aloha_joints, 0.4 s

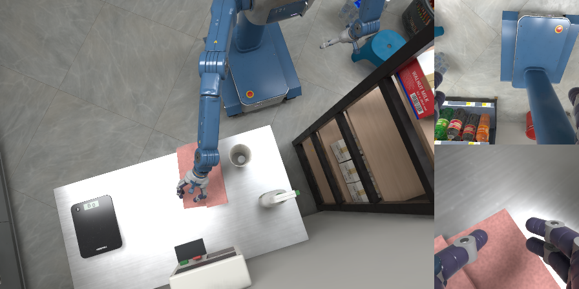R joints 114 26 40 -38 -37 124, 764 -588 52, 44 -47 -76, -62 -77 11, 39, tips 0 -29 146, 12 28 147, -12 28 147. L joints 168 0 140 0 -41 90, 307 224 34, -24 0 -97, 0 -100 0, 126, tips 0 75 145, 12 -74 147, -12 -74 147. Torso joints 664. Camera 832 -490 1396, -17 5 -98, 29 96 0
[2.929, -0.004, 2.443, 0.008, -0.714, 1.566, 1.00, 0.000, 0.075, 0.145, 0.012, -0.074, 0.147, -0.012, -0.074, 0.147, 1.984, 0.447, 0.700, -0.672, -0.644, 2.161, 0.31, 0.000, -0.029, 0.146, 0.012, 0.028, 0.147, -0.012, 0.028, 0.147, 0.664]

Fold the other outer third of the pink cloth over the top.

[2.929, -0.006, 2.443, 0.010, -0.714, 1.564, 1.00, 0.000, 0.075, 0.145, 0.012, -0.074, 0.147, -0.012, -0.074, 0.147, 1.994, 0.463, 0.725, -0.653, -0.605, 2.104, 0.31, 0.000, -0.028, 0.146, 0.012, 0.028, 0.146, -0.012, 0.028, 0.147, 0.664]
